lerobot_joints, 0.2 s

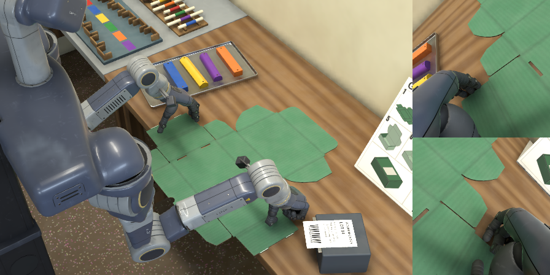R joints -38 20 52 98 -6 -84 -23, 478 -213 1, -17 -2 -99, 98 10 -17, 17, tips 17 25 107, 17 70 108, 6 44 74, -10 40 66, -22 39 60. L joints 55 10 -56 110 6 -86 4, 438 216 22, -14 0 -99, -99 -1 14, 96, tips 15 13 123, 21 -106 124, 5 -106 125, -13 -107 122, -28 -105 102. Torso joints 595. Base. Camera -173 -942 1259, 37 61 -70, 84 -54 -3
{"right_j1.pos": -37.8, "right_j2.pos": 19.5, "right_j3.pos": 52.3, "right_j4.pos": 97.8, "right_j5.pos": -5.6, "right_j6.pos": -84.1, "right_j7.pos": -22.6, "right_grip.pos": 18, "right_thumb_x.pos": 17.1, "right_thumb_y.pos": 24.7, "right_thumb_z.pos": 106.8, "right_index_x.pos": 16.8, "right_index_y.pos": 70.1, "right_index_z.pos": 108.0, "right_middle_x.pos": 5.9, "right_middle_y.pos": 43.5, "right_middle_z.pos": 74.1, "right_ring_x.pos": -10.0, "right_ring_y.pos": 40.2, "right_ring_z.pos": 66.2, "right_little_x.pos": -21.6, "right_little_y.pos": 39.2, "right_little_z.pos": 59.8, "left_j1.pos": 54.7, "left_j2.pos": 9.9, "left_j3.pos": -55.5, "left_j4.pos": 109.8, "left_j5.pos": 6.5, "left_j6.pos": -86.0, "left_j7.pos": 4.2, "left_grip.pos": 100, "left_thumb_x.pos": 14.7, "left_thumb_y.pos": 12.7, "left_thumb_z.pos": 122.7, "left_index_x.pos": 21.4, "left_index_y.pos": -105.9, "left_index_z.pos": 123.7, "left_middle_x.pos": 4.7, "left_middle_y.pos": -106.0, "left_middle_z.pos": 124.7, "left_ring_x.pos": -12.6, "left_ring_y.pos": -106.5, "left_ring_z.pos": 121.9, "left_little_x.pos": -27.7, "left_little_y.pos": -104.6, "left_little_z.pos": 102.0, "t1.pos": 595.0, "forward.pos": 0.0, "left.pos": 0.0, "turn_left.pos": 0.0}

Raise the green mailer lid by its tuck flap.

{"right_j1.pos": -38.9, "right_j2.pos": 17.6, "right_j3.pos": 52.7, "right_j4.pos": 99.8, "right_j5.pos": -4.4, "right_j6.pos": -85.0, "right_j7.pos": -21.8, "right_grip.pos": 18, "right_thumb_x.pos": 16.3, "right_thumb_y.pos": 24.7, "right_thumb_z.pos": 106.0, "right_index_x.pos": 16.9, "right_index_y.pos": 69.3, "right_index_z.pos": 107.7, "right_middle_x.pos": 5.9, "right_middle_y.pos": 43.5, "right_middle_z.pos": 74.2, "right_ring_x.pos": -10.1, "right_ring_y.pos": 40.4, "right_ring_z.pos": 65.8, "right_little_x.pos": -20.8, "right_little_y.pos": 38.8, "right_little_z.pos": 59.2, "left_j1.pos": 55.9, "left_j2.pos": 7.4, "left_j3.pos": -55.5, "left_j4.pos": 111.5, "left_j5.pos": 5.2, "left_j6.pos": -86.7, "left_j7.pos": 2.3, "left_grip.pos": 100, "left_thumb_x.pos": 14.8, "left_thumb_y.pos": 12.6, "left_thumb_z.pos": 122.8, "left_index_x.pos": 21.4, "left_index_y.pos": -105.8, "left_index_z.pos": 123.7, "left_middle_x.pos": 4.4, "left_middle_y.pos": -105.4, "left_middle_z.pos": 125.9, "left_ring_x.pos": -12.5, "left_ring_y.pos": -106.6, "left_ring_z.pos": 121.9, "left_little_x.pos": -27.7, "left_little_y.pos": -104.8, "left_little_z.pos": 102.0, "t1.pos": 594.5, "forward.pos": -0.2, "left.pos": -0.2, "turn_left.pos": 0.0}
